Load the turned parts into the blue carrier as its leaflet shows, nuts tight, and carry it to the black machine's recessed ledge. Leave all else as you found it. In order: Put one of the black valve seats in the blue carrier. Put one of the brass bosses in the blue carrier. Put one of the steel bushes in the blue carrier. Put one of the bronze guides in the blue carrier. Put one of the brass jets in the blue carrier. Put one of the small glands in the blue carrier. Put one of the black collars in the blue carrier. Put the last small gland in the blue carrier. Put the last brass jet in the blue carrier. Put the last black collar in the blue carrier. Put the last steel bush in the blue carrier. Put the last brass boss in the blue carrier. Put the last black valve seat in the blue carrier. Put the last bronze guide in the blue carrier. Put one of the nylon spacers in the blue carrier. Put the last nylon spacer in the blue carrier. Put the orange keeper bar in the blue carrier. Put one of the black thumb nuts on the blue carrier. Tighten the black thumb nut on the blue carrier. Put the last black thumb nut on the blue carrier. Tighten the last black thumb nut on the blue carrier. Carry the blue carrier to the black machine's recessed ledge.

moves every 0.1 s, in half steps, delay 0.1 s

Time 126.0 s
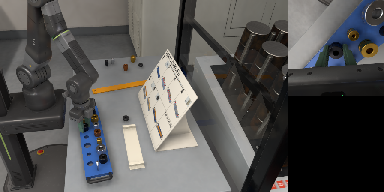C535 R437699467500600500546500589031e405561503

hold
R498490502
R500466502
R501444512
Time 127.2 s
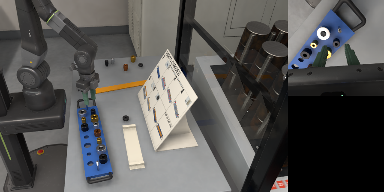C535 R439683498500600499545501589040e384554521

R511502609
R511502607502498498500
R511500607
R511500609502498500500
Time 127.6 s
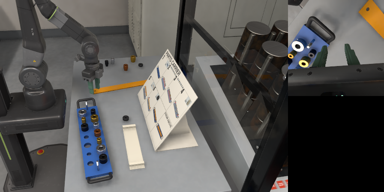C535 R442683521500600499544501590040e382554526

R511500609
R511502607502498500500
R511502607
R511502607502498500500
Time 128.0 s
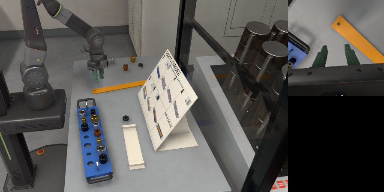C535 R444683544500600499543501590040e384554531

R511500609
R511500607
R511500607502498500500
R513502608
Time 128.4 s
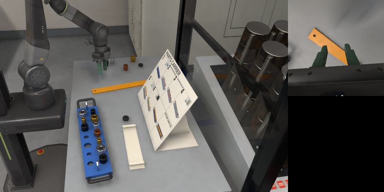C535 R446683568500600499542501591040e388556539

R511502607502498500500
R511502609
R511500607502498500500
R511500607
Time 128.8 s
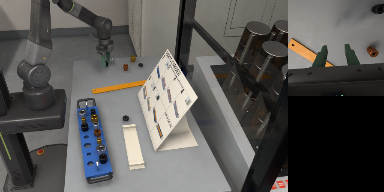C535 R448683591500600499541501591040e393559551

R511500605502498500500
R511500605
R511500605502498500500
R509506599
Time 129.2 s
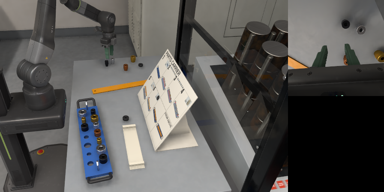C535 R450683614500600499540500592040e397565564

R507522581
R505536559
R503540530
R501532510
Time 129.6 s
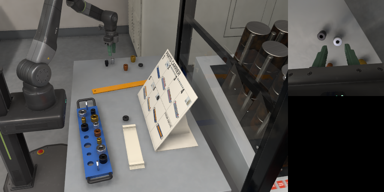C535 R452689630500600500539500592040e401572576

R498516500
hold
hold
R500496498500498500500
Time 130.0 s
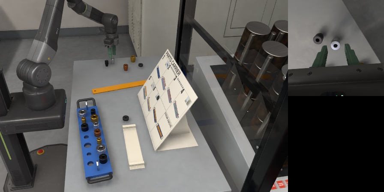C535 R452692631500600500539500592040e402574579

hold
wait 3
R498498496
hold
R498498496
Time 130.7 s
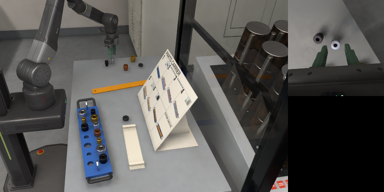C535 R452692631500600500538500592040e402574579

hold
hold
R498520498
R498542498
R500546498
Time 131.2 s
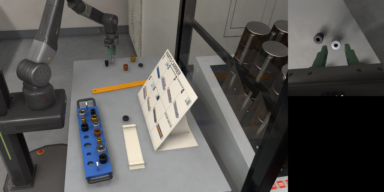C535 R452693631500600500538500592040e403575580

R500534498
R498518498
hold
hold
